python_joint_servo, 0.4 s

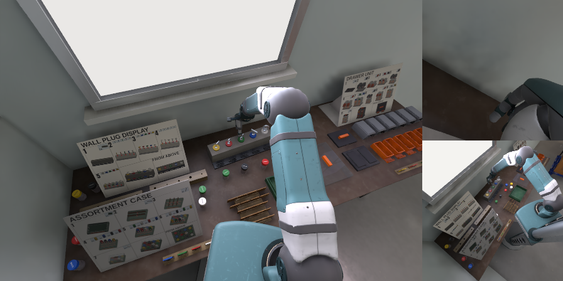R joints -16 60 80 18 0, 657 182 109, -25 -7 -96, 93 26 -26, 33, tips 15 14 124, 15 80 125, 6 44 74. Torso joints 768. Base. Camera 12 189 909, 56 12 -82, 21 -98 0
arm.servo_j([-0.271, 1.046, 1.401, 0.314, 0.003])
arm.gripper.move(0.033)
arm.move_thumb(0.015, 0.014, 0.124)
arm.move_index(0.015, 0.080, 0.125)
arm.move_middle(0.006, 0.044, 0.074)
torso.move(0.768)
base.move(0.000, 0.000, 0.000)

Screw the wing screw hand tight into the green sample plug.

arm.servo_j([-0.261, 0.866, 1.729, -0.014, -0.136])
arm.move_thumb(0.015, 0.013, 0.124)
arm.move_index(0.015, 0.081, 0.125)
